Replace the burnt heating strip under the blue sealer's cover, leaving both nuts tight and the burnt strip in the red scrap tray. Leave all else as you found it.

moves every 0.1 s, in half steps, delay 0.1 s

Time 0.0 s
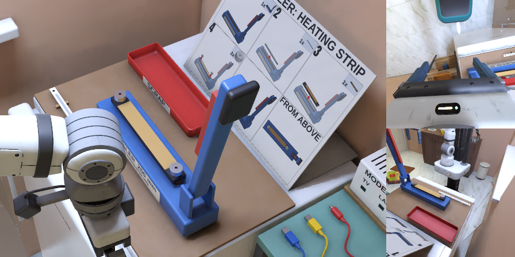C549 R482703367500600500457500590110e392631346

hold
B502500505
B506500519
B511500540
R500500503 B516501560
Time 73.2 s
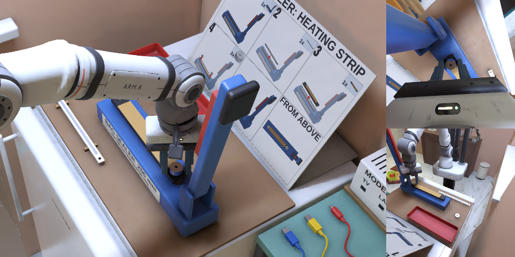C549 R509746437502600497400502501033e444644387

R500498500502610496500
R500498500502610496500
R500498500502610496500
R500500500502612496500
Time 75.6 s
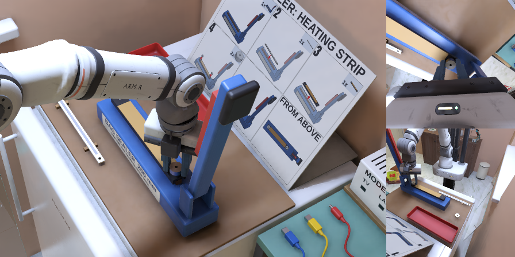C549 R509746437501600497595498468025e444644387

R500500500500492500500
R500500500498456501500
R500500500498416501500
R500500500498394504500
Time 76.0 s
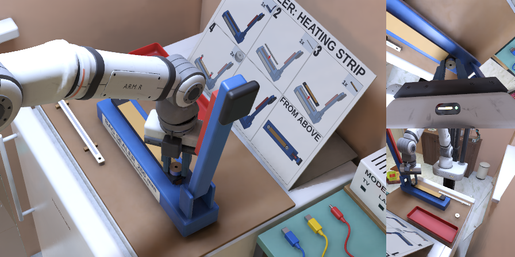C549 R509746437502600497598498479025e444644387

R500500500498390504500
R500500500498388504500
R500500500498388504500
R500500500496390505500
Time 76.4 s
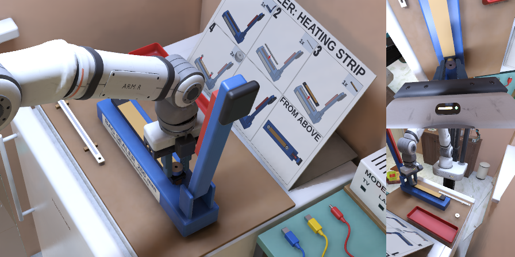C549 R508746437502600497584499554025e443643387

R500500500496390505500
R500500500496390505500
R500500500496390505500
R498500501495388503500
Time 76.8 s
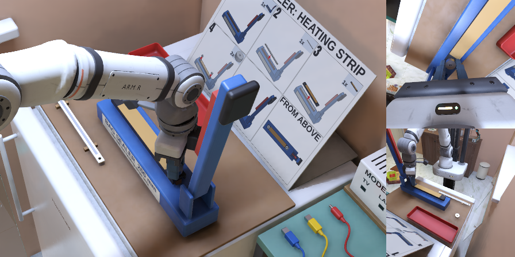C549 R508746437502600498521502598025e443643387

R498502501495388503500
R498502501495388503500
R500502500495390503500
R498502501497390502500
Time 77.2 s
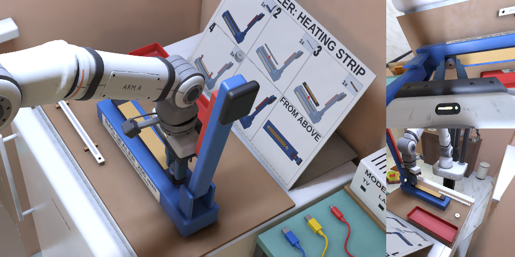C549 R508746437502600497444503583025e443644387

R498502501497390502500
R498500501497388502500
R498500501498396504500
R498500501498432504500
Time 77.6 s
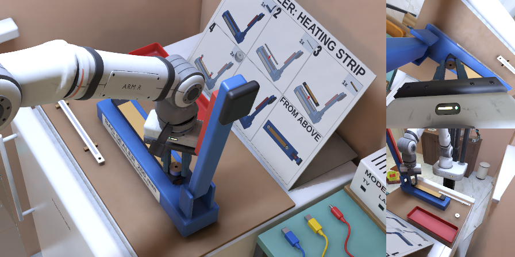C549 R509746436502600497402503519025e443643387

hold
hold
R498500501500500500500
R498500501500500500515
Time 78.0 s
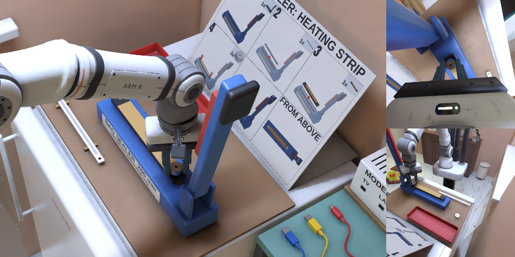C549 R509746437502600497401502489025e443644387

R498500501500500500508
hold
hold
hold
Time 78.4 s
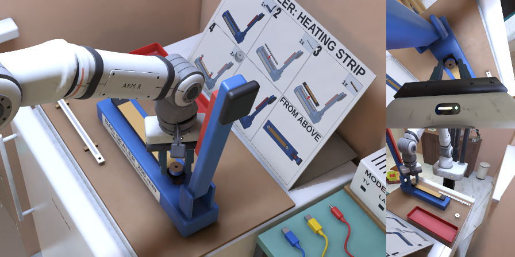C549 R508746437502600497401502488033e443644387

hold
R500500500500508500500
R502500499502544499500
R502500499502582496500
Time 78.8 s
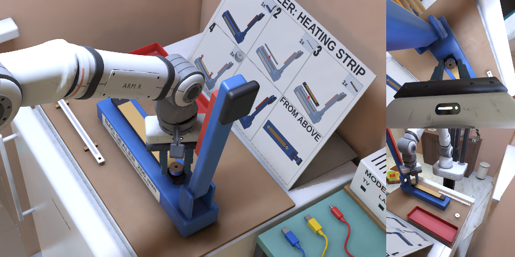C549 R508746437502600497400502493033e443644387

R500500500502604496500
R498500501502608496500
R498500501503608498500
R497500499503608498500
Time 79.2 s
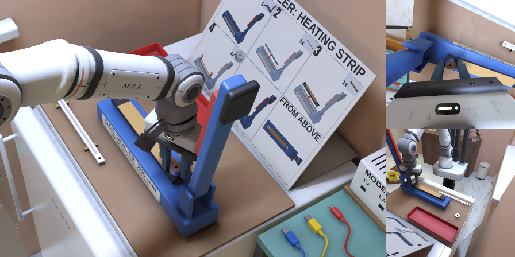C549 R508746437502600497421504562033e443644387

R499500498501608497500
R500500500501608497500
R500500500502608496500
R500498500502608496500
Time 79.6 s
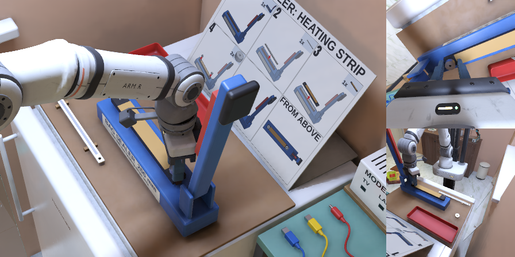C549 R508747437502600496487504599033e443644387

R500498500502608496500
R502500499502608496500
R502502499502608496500
R500500500502608496500
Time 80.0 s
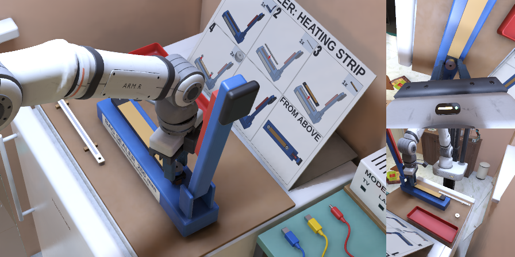C549 R508746437502600496560502580033e443644387

R500500500502608496500
R499500498502608496500
R499500498502608496500
R500500500502600496500
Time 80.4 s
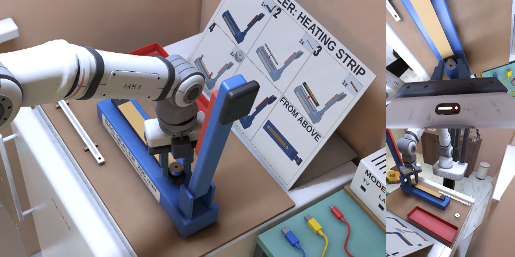C549 R508747437502600497599499514033e444644387

R499500503502564499500
R500500500502526499500
R500500500
R500498500500500500467
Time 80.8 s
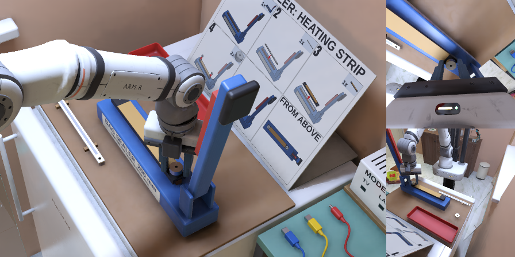C549 R508747437502600497597498476033e444644387

hold
R500500500
hold
hold
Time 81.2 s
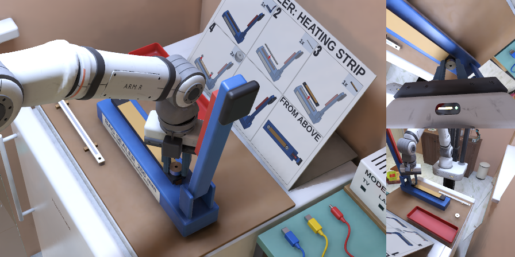C549 R509747437502600497597498476024e444644387

hold
R497500499500492500500
R499500498498456501500
R499500498498418501500
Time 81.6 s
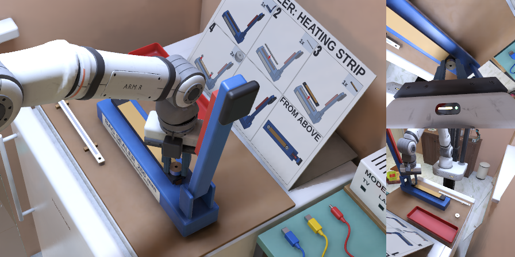C549 R509747437502600497598498481023e444644387

R499500498498396504500
R499500498498392504500
R499498498498392504500
R500498500496392505500
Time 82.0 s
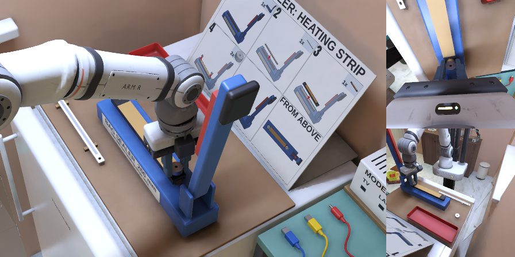C549 R508747437502600498586499551023e443644387

R500498500496392505500
R500498500496392505500
R500498500496392505500
R500498500496392505500
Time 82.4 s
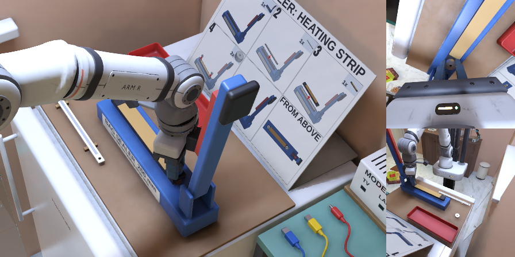C549 R508746437502600498526502597023e443643387

R500498500495392503500
R500498500495392503500
R500500500495392503500
R500500500495392503500
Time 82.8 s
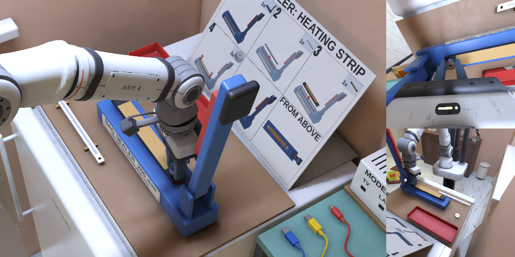C549 R508746436502600498451503587023e443643387

R500500500495392503500
R500500500497392502500
R500500500497392502500
R500498500497398502500
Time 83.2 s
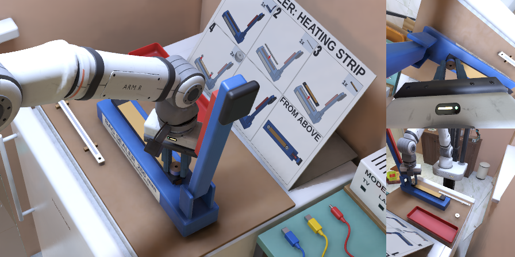C549 R509746436502600497404503527023e443644387

R500496500498434501500
R500492500
R500492500500496500500
hold
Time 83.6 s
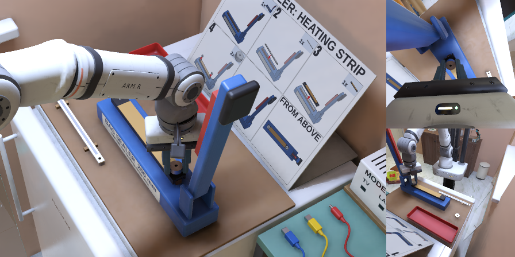C549 R509745436503600497401502489023e443643387

hold
hold
R499486498
R501474497500502500500
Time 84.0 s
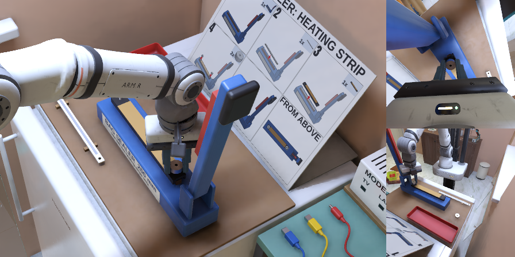C549 R509745436502600497401502488023e443643387

R500470500500506500500
R502474503500514500500
R507480515500536500500
R514488526503560501500
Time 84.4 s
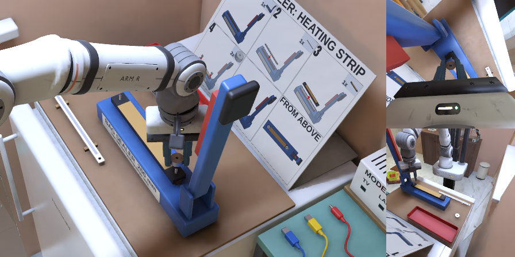C549 R509739437502600497400502496023e442642386

R524508546504580500500
R535526563503592498500
R538538573502600499500
R540544572503602498500
